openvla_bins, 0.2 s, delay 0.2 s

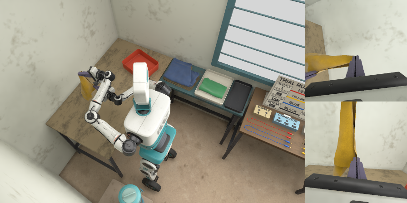R -468 -123 1872, -79 -45 43, 60 -71 37, 2. L -524 -201 1669, -90 -11 42, -29 -57 -77, 2. Base. Camera 2596, -4 -52 -85

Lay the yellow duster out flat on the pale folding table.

135 120 127 138 136 108 5 127 136 129 126 136 131 3 128 128 128
